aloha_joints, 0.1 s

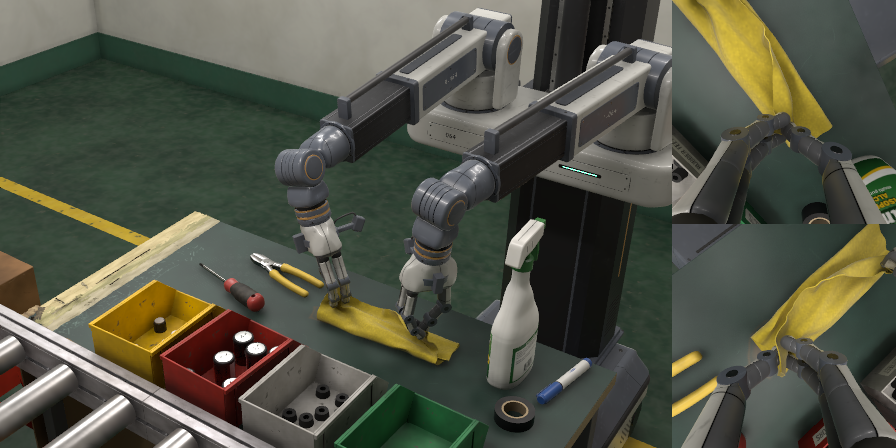R joints 2 84 162 18 -85 -59, 629 -118 47, 0 31 -95, 57 78 25, 0, tips 0 -5 146, 12 4 148, -12 5 147. L joints -9 86 175 6 -87 -28, 632 55 57, -2 -10 -99, -81 59 -4, 0, tips 0 5 146, 12 -1 146, -12 -4 148. Torso joints 571. Camera 1744 676 990, -70 -50 -50, -58 82 0
[-0.152, 1.504, 0.175, 0.104, -1.512, -0.490, 0.00, 0.000, 0.005, 0.146, 0.012, -0.001, 0.146, -0.012, -0.004, 0.148, 0.041, 1.467, 0.162, 0.315, -1.485, -1.034, 0.00, 0.000, -0.005, 0.146, 0.012, 0.004, 0.148, -0.012, 0.005, 0.147, 0.571]

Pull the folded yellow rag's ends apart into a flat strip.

[-0.133, 1.524, 0.175, 0.097, -1.502, -0.561, 0.00, 0.000, -0.006, 0.141, 0.012, 0.005, 0.144, -0.012, 0.007, 0.143, 0.041, 1.467, 0.162, 0.315, -1.485, -1.034, 0.00, 0.000, 0.007, 0.141, 0.012, -0.007, 0.144, -0.012, -0.002, 0.144, 0.571]
